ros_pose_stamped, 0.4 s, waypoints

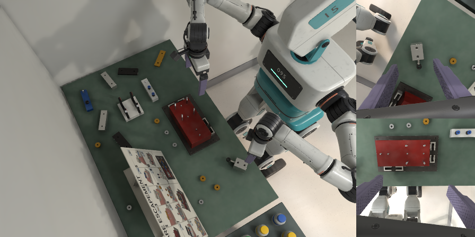R 430 -169 1138, 0 0 -100, -17 -98 0, 128. L 376 172 1031, 0 0 -100, 80 60 0, 70. Base. Camera 794 353 2118, -20 -37 -91, -87 50 -1
right_pose: {position: {x: 0.4296, y: -0.1688, z: 1.1381}, orientation: {x: -0.996, y: 0.087, z: 0.000, w: 0.002}}
right_gripper: {position: 0.1280}
left_pose: {position: {x: 0.3759, y: 0.1722, z: 1.0307}, orientation: {x: -0.446, y: -0.895, z: 0.000, w: 0.000}}
left_gripper: {position: 0.0699}
base: {forward: 0.0000, left: 0.0000, turn_left: 0.000}

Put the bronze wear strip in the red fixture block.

right_pose: {position: {x: 0.4175, y: -0.3115, z: 1.0734}, orientation: {x: -0.977, y: 0.212, z: -0.001, w: 0.000}}
left_pose: {position: {x: 0.3786, y: 0.1718, z: 0.9889}, orientation: {x: -0.450, y: -0.893, z: 0.000, w: 0.000}}
